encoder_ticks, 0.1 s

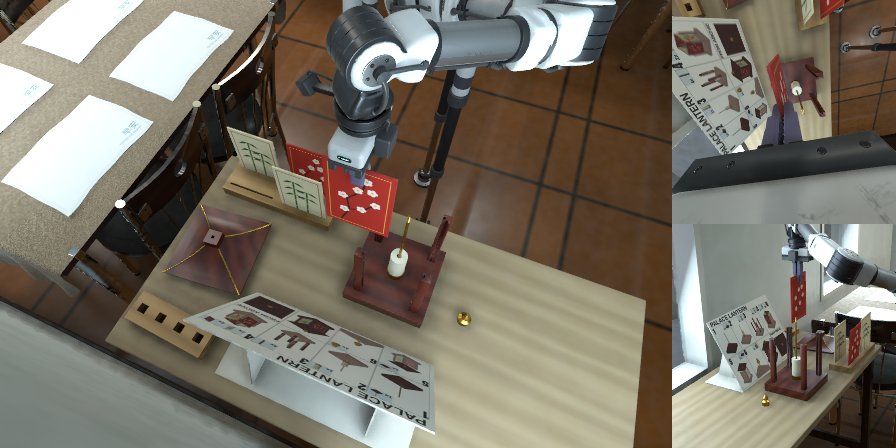R joints -50 109 71 98 67 105 46, 709 -29 410, -1 0 -100, -98 19 0, 3. Torso joints 680. Base. Camera 1076 29 929, -47 -13 -88, -21 98 -3
1485,3290,2860,3163,2814,3239,2577,3,680,0,0,2048

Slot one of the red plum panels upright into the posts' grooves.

1465,3283,2869,3092,2844,3259,2671,1,680,0,0,2048
